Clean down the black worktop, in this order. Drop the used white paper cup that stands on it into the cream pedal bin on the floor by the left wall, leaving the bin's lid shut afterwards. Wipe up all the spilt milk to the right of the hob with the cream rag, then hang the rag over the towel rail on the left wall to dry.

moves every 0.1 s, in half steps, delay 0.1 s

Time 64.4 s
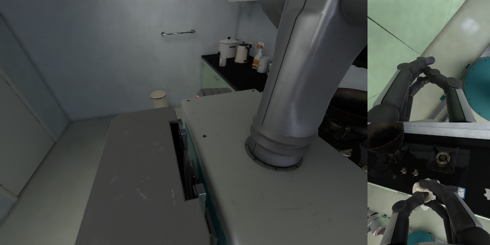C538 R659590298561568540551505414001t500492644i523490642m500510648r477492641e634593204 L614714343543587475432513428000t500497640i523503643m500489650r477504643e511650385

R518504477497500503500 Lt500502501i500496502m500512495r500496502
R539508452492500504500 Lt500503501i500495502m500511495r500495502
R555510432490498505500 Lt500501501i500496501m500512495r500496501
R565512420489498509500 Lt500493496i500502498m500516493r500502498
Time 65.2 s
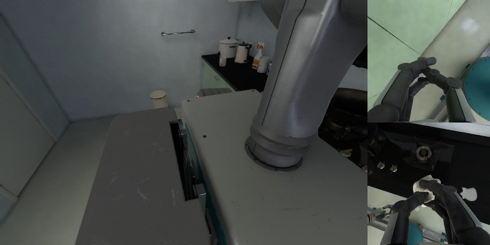C538 R682594269553579530552498414001t500492644i523490641m500510648r477492641e628590183 L614714343543587475432513428000t500495640i523507641m500488649r477507641e511650385

R568514417487498508500 Lt500498499i500495503m500515494r500495503
R567518419487500506500 Lt500500501i500494503m500514494r500494503
R563532424487500506500 Lt500501501m500513495
R557550431487500506500 Lt500501501i500497502r500497502
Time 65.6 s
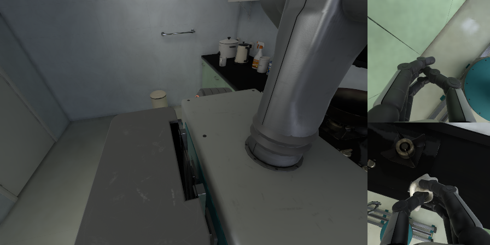C538 R695598253548584524553494415001t500492644i523490641m500510648r477492641e626587178 L614714343543587475432513428000t500497641i523503643m500488650r477503644e511650385

R545574448492500504500 Li500498501r500498501
R530592466497500501500
R519602481e478546490 Lt500501500i500499500m500511495r500499500
R511606491e479548495 Lt500500499m500512495
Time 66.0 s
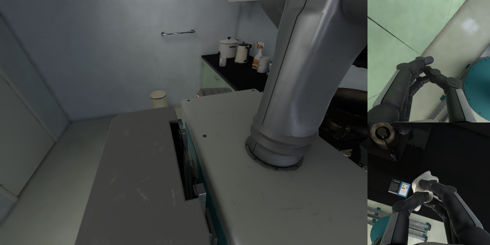C538 R704619242545587520553492416000t500492644i523490641m500510648r477493641e622594174 L614714343543587475432513428000t500499641i523500645m500489650r477500645e511650385

R506606496e480544497 Lt500496498i500502499m500514494r500502499
R506600496e481540500 Lt500488493i500506497m500518492r500506497
R503582497 Lt500485491i500508496m500520491r500508496
R501562498 Lt500491495i500504498m500517492r500504498
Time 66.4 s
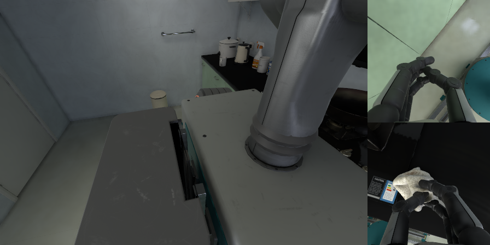C538 R705639241545587520553491416000t500492644i523490641m500510648r477493641e618601174 L614714343543587475432513428000t500497640i523503643m500489649r477503643e511650385

R501552496 Lt500497498i500498501m500515493r500498501
R502548488 Lt500499500i500495502m500514494r500495502
R508530458 Lt500497499i500497502m500515494r500497502
R515516425 Lt500492495i500501499m500518492r500501499
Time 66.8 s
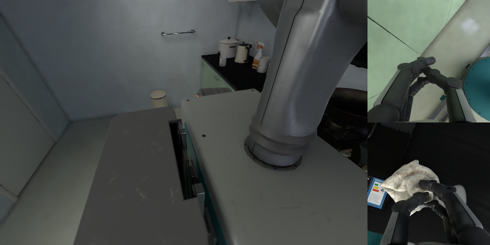C538 R706648239546586521553491416000t500492644i523490641m500510648r477491640e616605174 L614714343543587475432513428000t500497640i523503643m500488649r477503643e511650385

R519514405r500501501 Lt500493496i500502500m500517493r500502500
R523512400 Lt500495497i500501500m500516493r500501500
R521512399 Lt500493497i500501500m500517493r500501500
R520512401 Lt500498499i500498501m500515494r500498501
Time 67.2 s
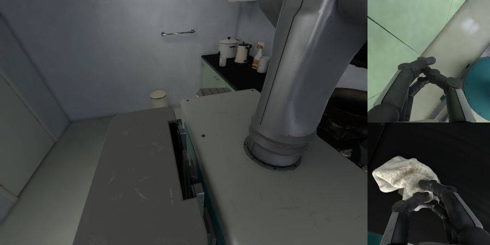C538 R709648220546586521553492416000t500492644i523490641m500510648r477491639e612602166 L614714343543587475432513428000t500497640i523504643m500488649r477504643e511650385

R523510406 Lt500499500m500514494
R528510417 Lt500500501i500497501m500513494r500497501
R541512448 Lt500498499m500514494
R549510485 Lt500497499i500499500r500499500
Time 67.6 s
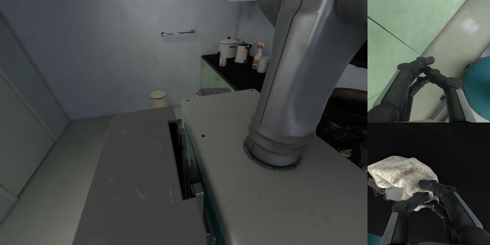C538 R714649201546586521553492416000t500492644i523490641m500510648r477491639e609600162 L614714343543587475432513428000t500498641i523502644m500488649r477502644e511650385

R543510523 Lt500496498i500501500m500515494r500501500
R529512552 Lt500494497i500503499m500516493r500503499
R508510577 Li500502499r500502499
R490510592e511518529 Lt500498499i500499500m500514494r500499500
